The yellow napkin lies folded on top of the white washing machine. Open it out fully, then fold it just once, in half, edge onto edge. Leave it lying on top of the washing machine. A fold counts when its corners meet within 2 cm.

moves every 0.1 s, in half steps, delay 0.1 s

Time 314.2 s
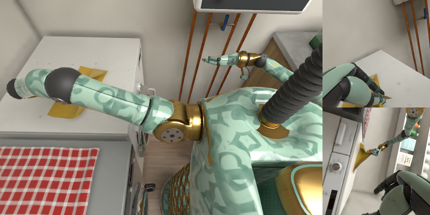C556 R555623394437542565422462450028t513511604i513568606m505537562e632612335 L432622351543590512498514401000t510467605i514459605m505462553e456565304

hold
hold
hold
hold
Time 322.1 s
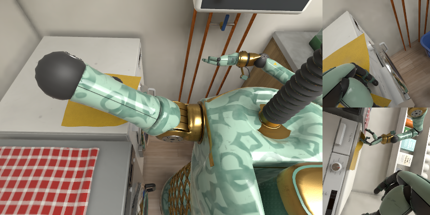C556 R555623394437542565422462450028t513511604i513568606m505537562e632611335 L475640336516594468518466408032t513491604i513430605m505463562e463551292

Le473546465
Le477548472
Le480548473
Le482548476
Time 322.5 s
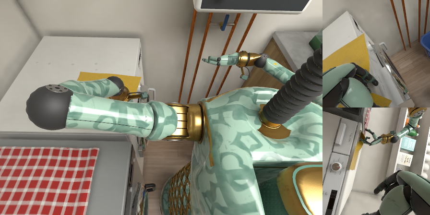C556 R555623394437542565422462450028t513511604i513568606m505537562e632611335 L475640336516594468518466408032t513491604i513430605m505463562e458560284

Le484546479
Le487546484
Le490546488
L503494501e492538491
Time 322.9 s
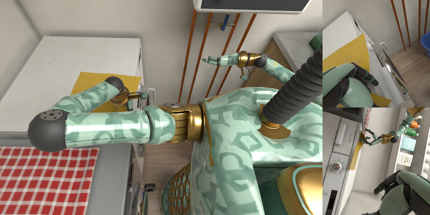C556 R555623394437542565422462450028t513511604i513568606m505537562e632611335 L475640336516594468518466408032t513491604i513430605m505463562e456570280

L498474508503496501500e497522495
L496456517504490502500
L497450521504488502500
L499454524504486502500
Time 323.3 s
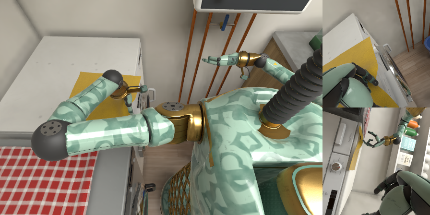C556 R555623394437542565422462450028t513511604i513568606m505537562e632611335 L474632340516594471524468408032t513491604i513430605m505463562e455573279

L502466525504480507500
L505476526504476514500
L506482524503474519500
L507486526504472521500
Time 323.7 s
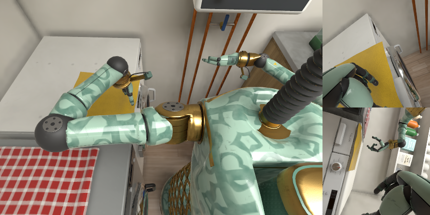C556 R555623394437542565422462450028t513511604i513568606m505537562e632611335 L474626346512596476542473413032t513491604i513430605m505463562e453576286

L509488528505470523500
L510490530505470523500
L511492531504470521500
Re497500502 L510494527504472521500e512536585
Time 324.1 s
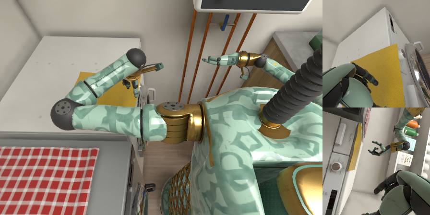C556 R555623394437542565422462450028t513511604i513568606m505537562e632611335 L475624353501598481564485425032t513491604i513430605m505463562e452585303

L510496520505476518500
L511498514505480516500e515504557
Re497500502 L512502511503480515500e515482550
Re495502503 L511502510502480518500e521458551
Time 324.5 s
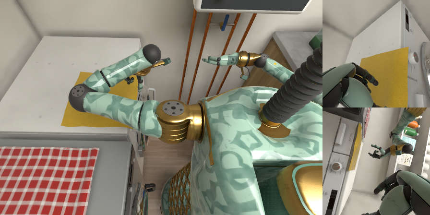C556 R555623394437542565422462450028t513511604i513568606m505537562e632611335 L477624358492598483577495436032t513491604i513430605m505463562e455585315

L510504508501478521500e528450554
L512508507503476522500e538448559
L512512504503476527500e548452562
L513514501502476529500e557462566
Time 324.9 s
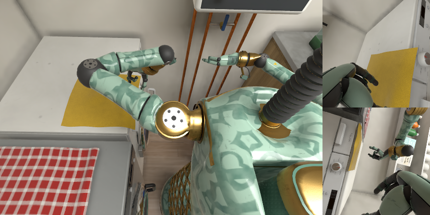C556 R555623394437542565422462450028t513511604i513568606m505537562e632611335 L479626360477596482586511451032t513491604i513430605m505463562e463574327

L512514500501476528500e561468561
L512516497501478528500e566478557
L516518495501478528500e572492556
L516520495501476528500e574500552
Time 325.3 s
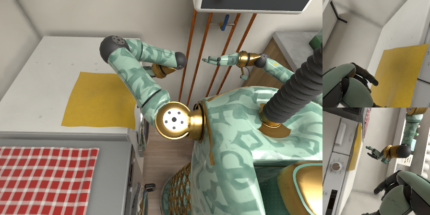C556 R555623394437542565422462450028t513511604i513568606m505537562e632611335 L481629360460589478589531466032t513491604i513430605m505463562e477569340

L516522495503476527500e577506545
L517522496503476527500e578512540
L514522496501476528500e579520534
L514522496501476528500e578528528
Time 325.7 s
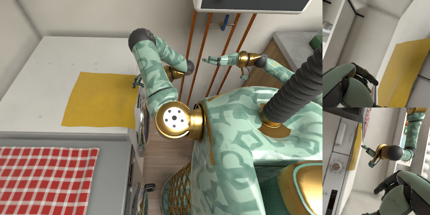C556 R555623394437542565422462450028t513511604i513568606m505537562e632611334 L483634359447579470585550483032t513491604i513430605m505463562e493572349

L514522496502478525500e574534521
L509514496502486518500e553522511
Le522514505
hold
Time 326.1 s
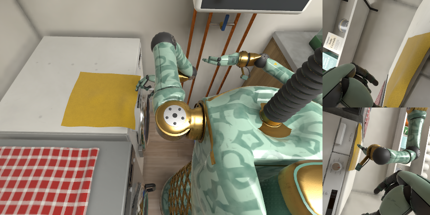C556 R555623394437542565422462450028t513511604i513568606m505537562e632611334 L485637359440572465578562493032t513491604i513430605m505463562e504576351

L498500497
hold
hold
L501500497500498500500
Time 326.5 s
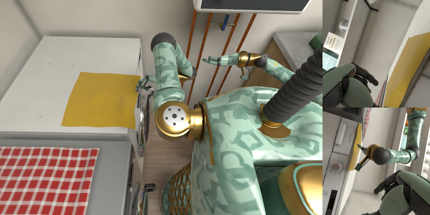C556 R555623394437542565422462450028t513511604i513568606m505537562e632611334 L485637359440572465579561493032t513491604i513430605m505463562e504576351

L498500497
hold
L498500497
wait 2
L494528494499494510500e527528504
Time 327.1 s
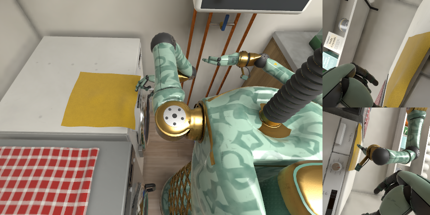C556 R555623394437542565422462450028t513511604i513568606m505537562e632611334 L485637359441572464579562493032t513491604i513430605m505463562e504576351

L487554492499490517500e540560507
Re495500503 L481552493501490516500e535560503
L477536494500492512500e523544499
L472518494e513518498
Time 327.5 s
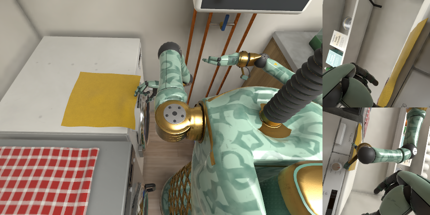C556 R555623394437542565422462450028t513511604i513568606m505537562e632611334 L482646358436565459572570498032t513491604i513430605m505463562e511587352

L466504496e503502501
L465498497e500492500
L467496497e503494501
L476490499e506492501
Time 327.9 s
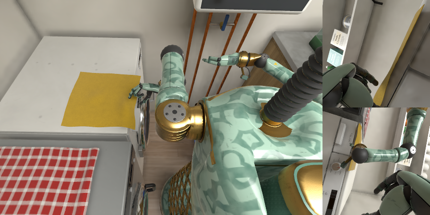C556 R555623394437542565422462450028t513511604i513568606m505537562e632611334 L475647357435564459571571499032t513491604i513430605m505463562e511586352

L484484498e504488499
L493478497
L498476497
L498484497
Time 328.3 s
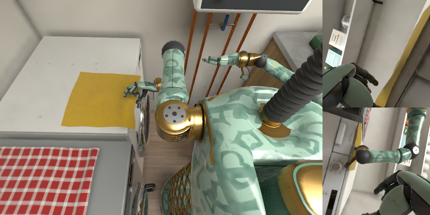C556 R555623394437542565422462450028t513511604i513568606m505537562e632611335 L472644357436564459571570499032t513491604i513430605m505463562e511581352

L498494497
hold
hold
hold
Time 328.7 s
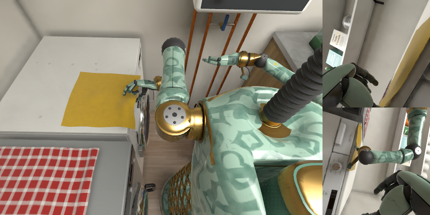C556 R555623394437542565422462450028t513511604i513568606m505537562e632611335 L472642357435564459571570499032t513491604i513430605m505463562e511580352

hold
L502500496t500494500i500505500
L503500498
L503502498i500505500
Lt500496500i500505500
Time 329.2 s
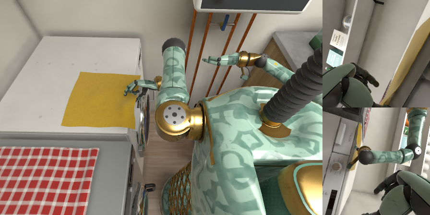C556 R555623394437542565422462450028t513511604i513568606m505537562e632611334 L472642357435564459571570499024t513486604i513435605m505463562e512581352

Lt500496500i500505500
L501500497t500496500i500505500
Lt500496500i500505500
Lt500496500i500505500
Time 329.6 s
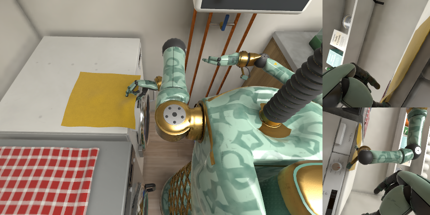C556 R555623394437542565422462450028t513511604i513568606m505537562e632611334 L472643357435564459571570499017t513482604i513441605m506463562e512581352

Lt500496500i500505500
Lt500496500i500505500
Lt500496500i500505500
Lt499496500i500505500
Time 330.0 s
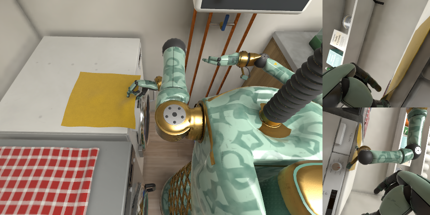C556 R555623394437542565422462450028t513511604i513568606m505537562e632611334 L473643357435564459571570499009t513477605i513447606m506463562e512581352

Lt499496500i500506500
Lt500495500i501506500
Lt500495500i501506500
Lt500495500i501506499
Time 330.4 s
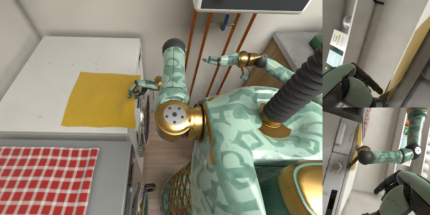C556 R555623394437542565422462450028t513511604i513568606m505537562e632611334 L472643357435564459571570499001t513472605i514454606m506463562e512581352

Lt500495500i501506499
Lt500495500i501506499
Lt500494500
Lt500493499
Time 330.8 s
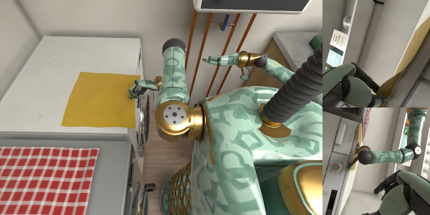C556 R555623394437542565422462450028t513511604i513568606m505537562e632611334 L472643357435564459571570499000t513469606i514457605m506463562e512581352

Lt500494498
Lt501488496i501510496m500500499
Lt501483494i502515494m500500497
Lt502481493i503516493
Lm500500497
L491492497500500488500m500500497
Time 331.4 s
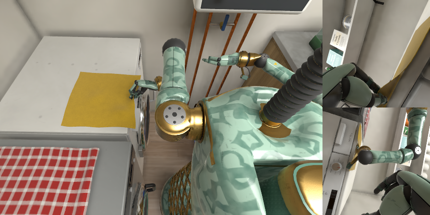C556 R555623394437542565422462450028t513511604i513568606m505537562e632611335 L472643357435564459571570499000t513468605i515458605m506463559e512581352

L479484497500500474500
L475482497499500465500m500500497
L476484496499500462500
L479484497500500464500m500500498e444452479
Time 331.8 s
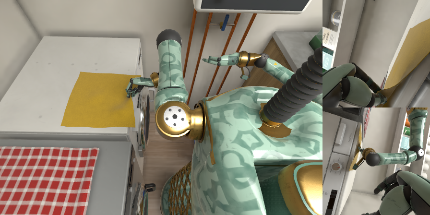C556 R555623394437542565422462450028t513511604i513568606m505537562e632611334 L469640357449576458584555498000t512467605i514458605m506463556e503568350

L479484497500498464500m500500498
L476484499499500465500
L473482499499500465500m500499498
L463480498500500464500
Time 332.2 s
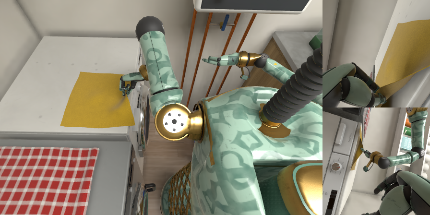C556 R555623394437542565422462450028t513511604i513568606m505537562e632611335 L465637358472586458595530498000t511467605i514458605m506463554e491559343

L450476497500500464500
L437470498500500471500
L428464499500500481500e448496460
L418462498e459504470
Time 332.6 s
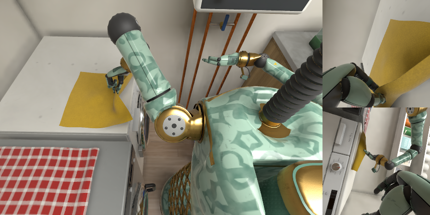C556 R555623394437542565422462450028t513511604i513568606m505537562e632611335 L453631358494591458600506499000t511466605i514458605m506462552e477555332

L408466498499502503500e472512482
L403480498499502510500e479524497
L402496499500500514500e479538509
L407520501
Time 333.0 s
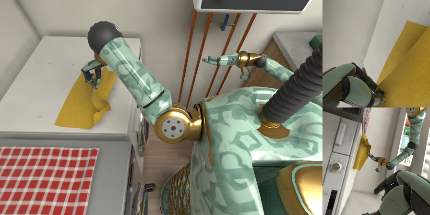C556 R555623394437542565422462450028t513511604i513568606m505537562e632611335 L433626358493590458600507499000t511466605i514458605m506462552e470559329

L416540500
L435546499501502504500
L457542499
L470540498
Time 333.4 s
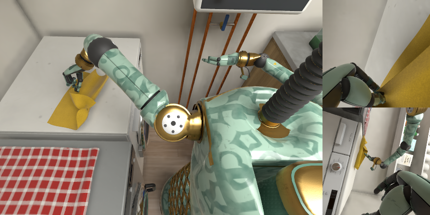C556 R555623394437542565422462450028t513511604i513568606m505537562e632611334 L415634358491590457600509499000t511466605i514458605m506462552e467571332

L475538497
L483526496
L495510496
hold
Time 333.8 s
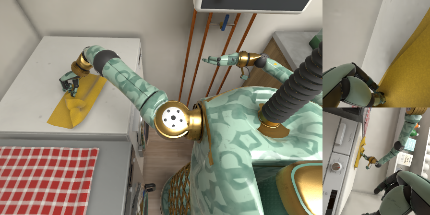C556 R555623394437542565422462450028t513511604i513568606m505537562e632611334 L410641359490590458599510498000t511466605i514458605m506462552e467579334

hold
hold
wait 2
L507496493
L509496492
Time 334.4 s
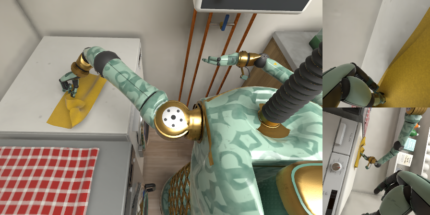C556 R555623394437542565422462450028t513511604i513568606m505537562e632611334 L410641359490590458599510498000t511466605i514458605m506462552e467578334

hold
hold
hold
hold
